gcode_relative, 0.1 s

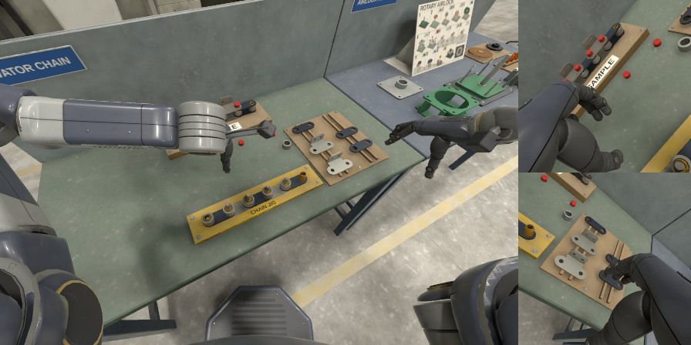R 432 -369 1042, 0 0 -100, 90 43 0, 96, tips 15 -12 123, 21 106 124, 4 106 125, -13 107 122, -28 104 102. L 446 84 1016, 0 0 -100, -99 -15 0, 49, tips 15 -15 124, 24 -79 126, 6 -79 126, -10 -40 66, -21 -39 60. Base. Head 0 54. Camera 106 -1 1430, 58 0 -81, 0 -100 0

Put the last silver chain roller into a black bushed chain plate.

T2 G91 G1 X-1.5 Y23.7 Z2.1 A0.0 B0.2 C-2.9 S49.3
